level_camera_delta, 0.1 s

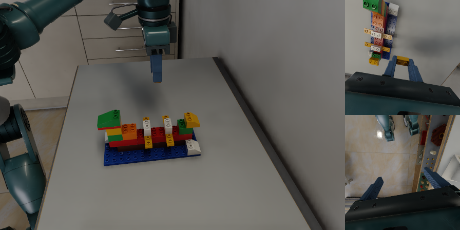R -498 178 107, 0 100 0, 91 0 41, 110. L -33 307 502, 1 100 0, -18 0 98, 30. Base. Camera 463, 1 66 75, 100 -2 0

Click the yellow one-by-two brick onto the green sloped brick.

R500500500 L474495465500502501491 B500500500
